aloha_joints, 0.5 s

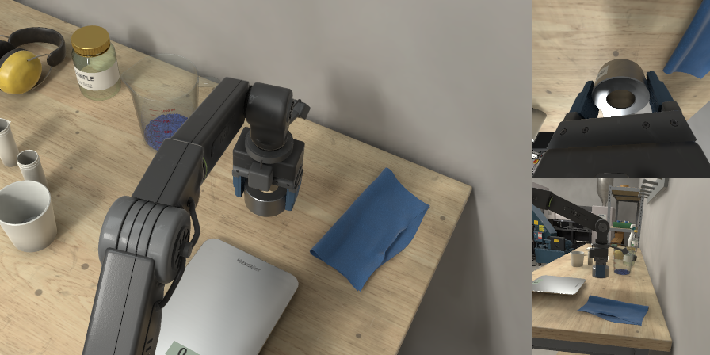R joints -13 43 69 0 69 3, 542 80 89, -1 0 -100, 19 -98 0, 72. Camera -50 -219 925, 57 29 -77, 48 -88 3
[-0.235, 0.752, 1.197, 0.002, 1.200, 0.048, 0.76]

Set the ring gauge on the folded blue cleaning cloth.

[-0.027, 0.933, 0.869, 0.001, 1.340, 0.102, 0.66]
